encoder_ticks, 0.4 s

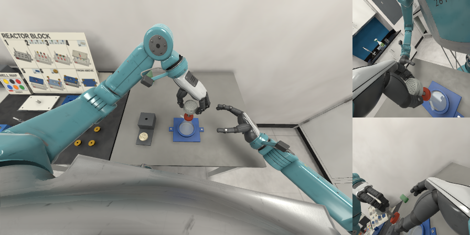R joints -2 53 -31 119 -12 14 140, 375 -112 153, 0 100 0, 100 0 0, 88, tips 15 -5 125, 21 99 126, 4 98 126. L joints 57 17 -45 111 79 -95 -26, 371 7 195, 0 0 -100, 20 98 0, 46, tips 15 -14 124, 21 -75 125, 4 -76 125. Torso joints 349. Base. Head 11 59. Camera 120 12 539, 50 9 -86, 18 -98 0
2031,2654,1698,3404,1906,2208,3644,88,15,-5,125,21,99,126,4,98,126,2696,2241,1540,3307,2944,963,1751,46,15,-14,124,21,-75,125,4,-76,125,349,0,0,2048,2169,2722

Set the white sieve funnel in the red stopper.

2031,2654,1698,3404,1906,2208,3644,89,15,-5,125,21,99,126,4,98,126,2682,2245,1533,3307,2933,974,1739,31,17,-41,119,20,-58,121,4,-67,124,349,0,0,2048,2168,2722
